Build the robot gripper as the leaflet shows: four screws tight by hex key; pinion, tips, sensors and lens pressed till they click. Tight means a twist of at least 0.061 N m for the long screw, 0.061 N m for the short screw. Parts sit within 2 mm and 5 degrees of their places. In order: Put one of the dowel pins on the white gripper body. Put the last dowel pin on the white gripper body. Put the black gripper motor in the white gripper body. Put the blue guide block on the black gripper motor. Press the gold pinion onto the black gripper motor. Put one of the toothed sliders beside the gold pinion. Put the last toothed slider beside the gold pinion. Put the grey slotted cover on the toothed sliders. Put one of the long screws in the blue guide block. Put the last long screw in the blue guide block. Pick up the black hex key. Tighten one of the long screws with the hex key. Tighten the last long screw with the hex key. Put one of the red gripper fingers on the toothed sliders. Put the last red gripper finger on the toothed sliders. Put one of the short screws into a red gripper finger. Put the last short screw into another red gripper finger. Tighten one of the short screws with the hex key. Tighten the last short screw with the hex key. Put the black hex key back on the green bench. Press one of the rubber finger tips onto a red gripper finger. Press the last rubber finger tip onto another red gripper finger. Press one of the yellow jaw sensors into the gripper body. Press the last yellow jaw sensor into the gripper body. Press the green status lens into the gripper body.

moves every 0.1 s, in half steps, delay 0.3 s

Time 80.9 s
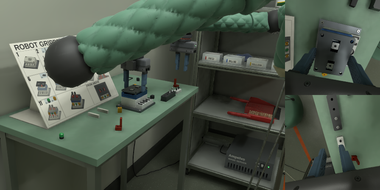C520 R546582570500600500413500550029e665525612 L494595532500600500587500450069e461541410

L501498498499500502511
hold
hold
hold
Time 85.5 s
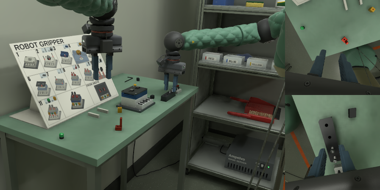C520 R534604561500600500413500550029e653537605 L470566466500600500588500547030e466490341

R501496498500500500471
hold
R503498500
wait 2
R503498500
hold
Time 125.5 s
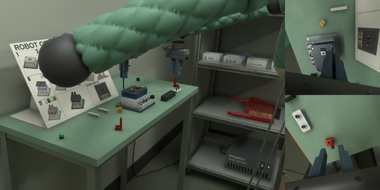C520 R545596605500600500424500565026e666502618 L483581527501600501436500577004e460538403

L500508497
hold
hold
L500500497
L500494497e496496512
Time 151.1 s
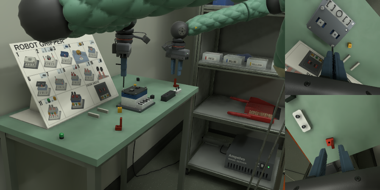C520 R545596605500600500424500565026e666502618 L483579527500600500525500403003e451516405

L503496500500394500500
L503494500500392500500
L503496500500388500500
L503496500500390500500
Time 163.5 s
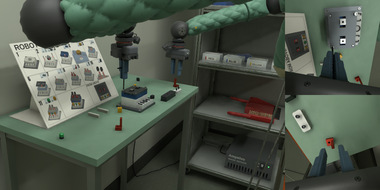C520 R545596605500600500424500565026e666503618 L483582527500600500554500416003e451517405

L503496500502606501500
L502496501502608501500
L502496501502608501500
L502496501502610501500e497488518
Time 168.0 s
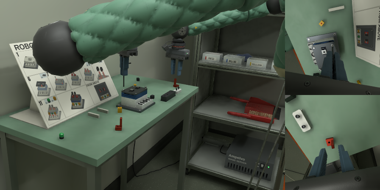C520 R545596605500600500424500565026e666503618 L483579527500600500436500577003e457533404

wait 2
L503504500
L504512498
L504512498
L503510500
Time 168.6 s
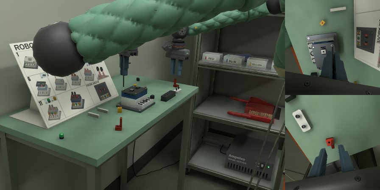C520 R545596605500600500424500565026e666503618 L483579527500600500436500577003e457533404

L503506500
L503504500
hold
hold
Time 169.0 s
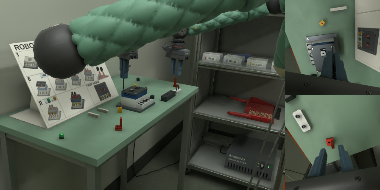C520 R545596605500600500424500565026e666503618 L483582527500600500436500577003e458534403

L503498500500546500500e495490514
L503498500500592500500
L503496500500610500500
L503496500500614500500
L503496500499612502500e491478516
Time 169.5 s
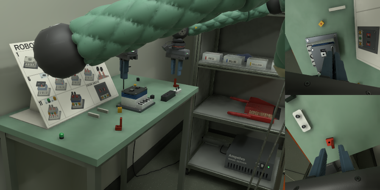C520 R545596605500600500424500565026e666503618 L483582527500600500455500589003e456531404

L504496498499612502500
L504496498500612500500
L503496500498612499500
L501496498498612499500e494482515
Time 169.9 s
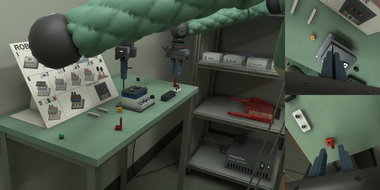C520 R545596605500600500424500565026e666503618 L483582527499600500547500588003e454526404

L501496498500614500500
L501496498500612500500
L503496500499608502500e494484518
L503496500499606502500
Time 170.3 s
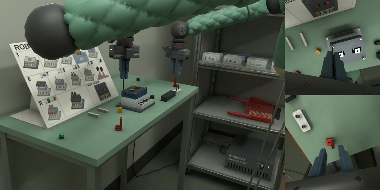C520 R545596605500600500424500565026e666502618 L483582527500600500594500533003e453522404

L501496498500606500500
L501496498500606500500
L501496498499606502500
L503496500499606502500e494482521
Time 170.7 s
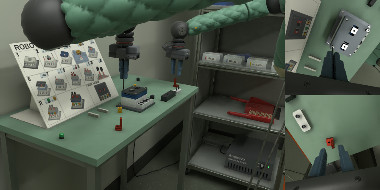C520 R545596605500600500424500565026e666502618 L483582527500600500588500453003e452518405

L502496501499606502500
L502496501500608500500
L502496501502608501500
L503496500502606501500
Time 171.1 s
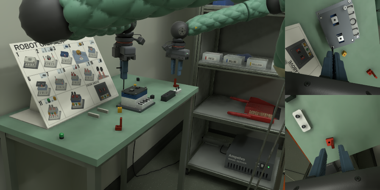C520 R545596605500600500424500565026e666502618 L483582527500600500518500402003e451514406

L503496500502608501500
L502496501500606500500e495484516
L502496501500594500500
L503496500502556501500
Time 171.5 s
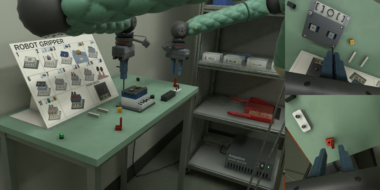C520 R545596605500600500424500565026e666502618 L483582527500600500441500419003e450511406

L503496500502520501500
L503496500502506501500
hold
hold
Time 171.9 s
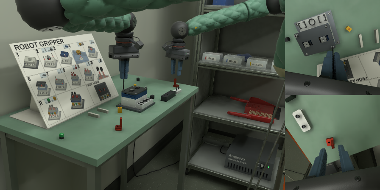C520 R545596605500600500424500565026e666503618 L483582527500600500412500453004e449509407

L503496500502476501500
L503496500502456501500
L502494501500466500500
L502492501
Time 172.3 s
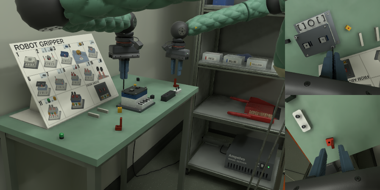C520 R545596605500600500424500565026e666503618 L483582527500600500415500448004e449509407

L503484500
L504478498502496501500
L506476499502478501500
L507478500500454500500
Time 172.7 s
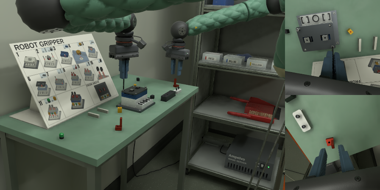C520 R545596605500600500424500565026e666503618 L483582527500600500423500436004e449510406

L512480504500434500500
L517482508500420500500e502510524
L520488507499414502500e502512527
L521490508500410500500e504516525
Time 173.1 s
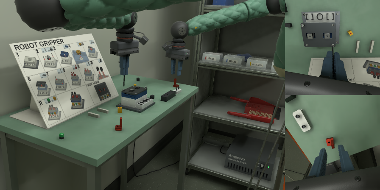C520 R545596605500600500424500565026e666503618 L484577528500600500441500419004e450510406

L522492507500408500500
L519492504500408500500
L518494506500408500500
L515494506500408500500
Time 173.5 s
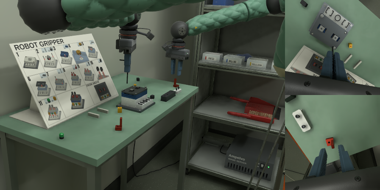C520 R545596605500600500424500565026e666503618 L488575530500600500511500401004e450512409

L518496506500408500500e506520522
L518496506500406500500e506520522
L518496506500408500500e506520522
L518498506500408500500
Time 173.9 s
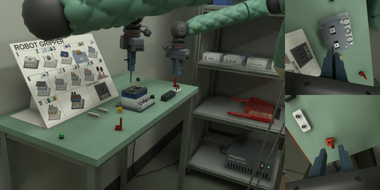C520 R545596605500600500424500565026e666502618 L491574531500600500572500431004e451516411

L515496506500408500500
L516496505500408500500
L518496506500408500500
L518498506500410500500e509524522
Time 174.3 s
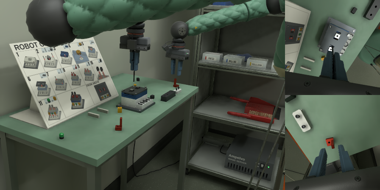C520 R545596605500600500424500565026e666502618 L494574532500600500599500484004e452520413

L518498506500408500500e509522522
L518498506500408500500e510526520
L518496506502408501500e513530522
L520496507502408501500e513530522
